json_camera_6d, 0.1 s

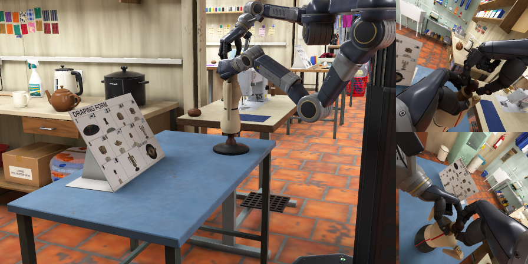R 137 -297 1743, 3 97 24, -93 11 -35, 22, tips 15 27 124, 24 64 126, 7 63 126, -10 41 57, -22 41 52. L 135 -252 1749, 22 19 96, 97 4 -23, 27, tips 14 -24 124, 24 -64 125, 7 -67 125, -10 -43 56, -22 -42 51. Base. Camera 520, -1 -97 -24
{"right": {"position": [0.137, -0.297, 1.743], "rotation": [0.365, 0.217, -0.905, -0.931, 0.111, -0.349], "gripper": 0.022, "thumb": [0.015, 0.027, 0.124], "index": [0.024, 0.064, 0.126], "middle": [0.007, 0.063, 0.126], "ring": [-0.010, 0.041, 0.057], "little": [-0.022, 0.041, 0.052]}, "left": {"position": [0.135, -0.252, 1.749], "rotation": [0.083, -0.980, 0.180, 0.972, 0.040, -0.230], "gripper": 0.027, "thumb": [0.014, -0.024, 0.124], "index": [0.024, -0.064, 0.125], "middle": [0.007, -0.067, 0.125], "ring": [-0.010, -0.043, 0.056], "little": [-0.022, -0.042, 0.051]}, "base": [0.000, 0.000, 0.000]}

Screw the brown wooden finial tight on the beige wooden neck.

{"right": {"position": [0.136, -0.297, 1.742], "rotation": [-0.002, 0.240, -0.971, -1.000, 0.022, 0.007], "gripper": 0.007, "thumb": [0.017, 0.038, 0.121], "index": [0.023, 0.057, 0.124], "middle": [0.006, 0.058, 0.124], "ring": [-0.010, 0.041, 0.057], "little": [-0.021, 0.041, 0.052]}, "left": {"position": [0.135, -0.252, 1.749], "rotation": [0.082, -0.980, 0.181, 0.972, 0.039, -0.230], "gripper": 0.012, "thumb": [0.017, -0.047, 0.117], "index": [0.023, -0.055, 0.122], "middle": [0.006, -0.054, 0.120], "ring": [-0.011, -0.043, 0.055], "little": [-0.021, -0.042, 0.051]}, "base": [0.000, 0.000, 0.000]}
